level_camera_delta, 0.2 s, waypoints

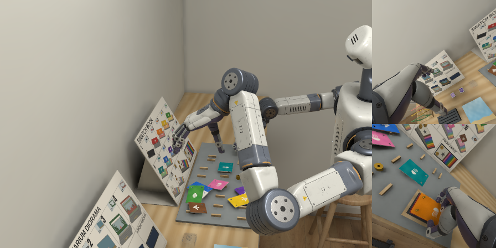R 252 981 1793, 16 99 -1, -96 16 21, 33, tips 15 14 111, 15 79 110, 7 45 62, -10 43 56, -22 42 51. L 26 602 1132, 0 100 0, 98 0 -19, 96, tips 15 12 123, 21 -106 124, 4 -106 125, -13 -107 122, -28 -104 102. Base. Camera 1015, -1 42 91, 100 2 0

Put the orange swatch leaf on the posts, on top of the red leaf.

R500510499496501503485t501507498i500494499m500500500r500500500l500500500 L500500500
